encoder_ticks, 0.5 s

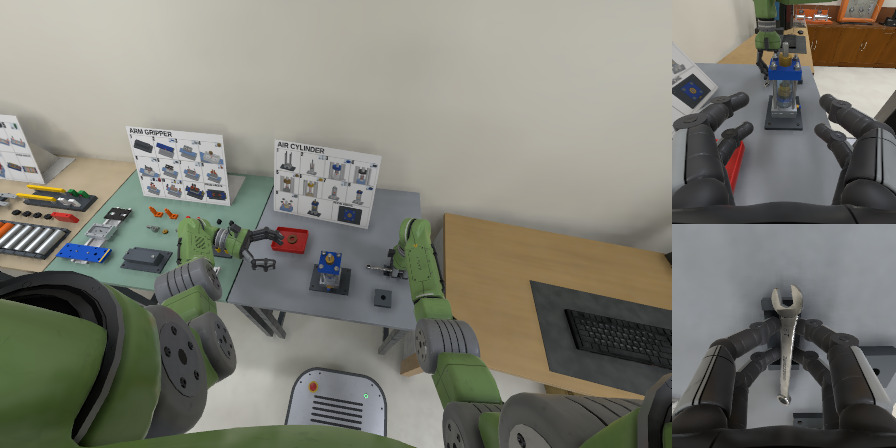R joints -5 0 42 44 148 104 -28, 522 -155 18, 0 0 -100, -100 0 0, 5, tips 19 -10 147, 18 11 147, -18 11 147, -18 -11 147. L joints 39 19 35 15 134 -165 41, 461 259 160, 0 -97 -26, -100 0 0, 72, tips 18 44 147, 18 -44 147, -18 -43 147, -18 44 146. Torso joints 829. Base. Camera 106 12 846, 58 8 -81, 14 -99 0
1987,2048,2527,2551,3727,3231,1735,5,19,-10,147,18,11,147,-18,11,147,-18,-11,147,2488,2265,2451,2215,3570,176,2511,72,18,44,147,18,-44,147,-18,-43,147,-18,44,146,829,0,0,2048

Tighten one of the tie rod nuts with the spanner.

1987,2048,2527,2551,3727,3231,1735,11,19,-13,147,18,14,147,-18,13,147,-18,-13,147,2488,2265,2451,2215,3570,176,2511,72,18,44,147,18,-44,147,-18,-44,147,-18,44,147,829,0,0,2048
